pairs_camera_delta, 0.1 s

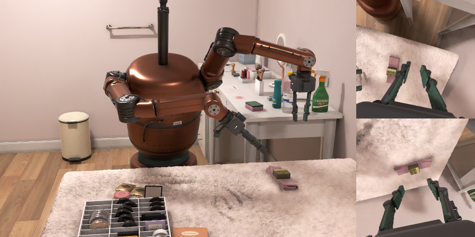R 337 112 1841, 74 61 28, -13 -28 95, 75. L 549 -9 1987, 1 96 30, 100 -4 9, 34. Camera 807, -1 -96 -29

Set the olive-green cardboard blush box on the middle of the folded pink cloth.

R: position x=-2 y=-2 z=-1 rotation rx=+0.2 ry=-0.2 rz=+0.0 | L: position x=+0 y=+0 z=+0 rotation rx=+0.0 ry=+0.0 rz=-0.1
